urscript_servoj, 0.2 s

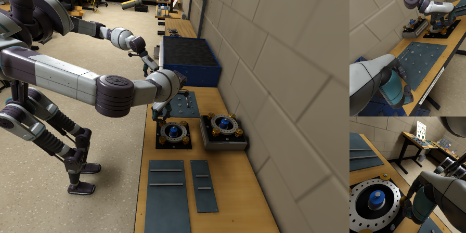R joints 104 22 -102 79 99 -106 -145, 679 -97 857, 8 -8 -99, -90 -44 -4, 0, tips 25 42 134, 28 69 135, 9 55 81. L joints 46 67 -35 124 54 -59 23, 604 294 904, 0 0 -100, -91 42 0, 9, tips 24 -37 133, 27 -79 135, 8 -54 93. Torso joints 481. Base. Camera 655 -836 1554, 10 74 -66, 99 -6 8
servoj([1.8165, 0.3763, -1.7832, 1.3855, 1.7305, -1.8465, -2.5284]) # right
rq_move(255) # right
set_thumb([0.025, 0.042, 0.134]) # right
set_index([0.028, 0.069, 0.135]) # right
set_middle([0.009, 0.055, 0.081]) # right
servoj([0.8082, 1.1771, -0.6106, 2.1572, 0.9465, -1.0235, 0.3929]) # left
rq_move(236) # left
set_thumb([0.024, -0.037, 0.133]) # left
set_index([0.027, -0.079, 0.135]) # left
set_middle([0.008, -0.054, 0.093]) # left
set_torso([0.481])
set_base([0.000, 0.000, 0.0000])

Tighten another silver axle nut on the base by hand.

servoj([1.8392, 0.3714, -1.8239, 1.3939, 1.7427, -1.8162, -2.5205]) # right
set_thumb([0.026, 0.046, 0.132]) # right
set_index([0.028, 0.066, 0.133]) # right
set_base([0.000, 0.000, -0.0001])
